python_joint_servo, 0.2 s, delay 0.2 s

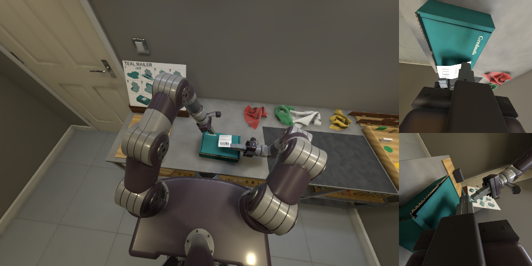R joints 30 64 48 58 -116 -94 -73, 387 -145 135, 6 100 0, 14 -1 99, 0. L joints -16 41 20 93 56 30 52, 462 -22 155, 1 -44 -90, 100 -5 4, 0. Torso joints 784. Base. Head 6 58. Camera 12 6 855, 53 6 -85, 10 -99 0
right.servo_j([0.519, 1.112, 0.833, 1.020, -2.026, -1.648, -1.271])
right.gripper.move(0.000)
left.servo_j([-0.275, 0.719, 0.344, 1.615, 0.975, 0.527, 0.915])
left.gripper.move(0.000)
torso.move(0.784)
base.move(0.000, 0.000, 0.000)
head.move(0.104, 1.011)

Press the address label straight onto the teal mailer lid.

right.servo_j([0.517, 1.214, 0.801, 0.946, -2.027, -1.652, -1.271])
left.servo_j([-0.425, 0.900, 0.295, 1.429, 1.009, 0.519, 1.030])
